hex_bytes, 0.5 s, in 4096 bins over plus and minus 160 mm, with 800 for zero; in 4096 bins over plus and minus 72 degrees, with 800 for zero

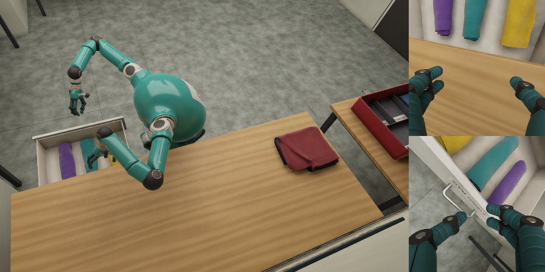R -650 1288 981, -2 84 -54, -28 -52 -81, 28, tips 0 -24 145, 12 21 146, -12 22 146. L -423 1233 623, -25 96 -12, 86 28 44, 99, tips 0 59 146, 12 -58 147, -12 -58 147. Base. Camera 2130, 7 83 55, 100 -8 0

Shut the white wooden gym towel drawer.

6426F281974E8F7674C3980080D7FF8008008008008008006C57D67928257EF7CE347800800800800800800800800800800800800
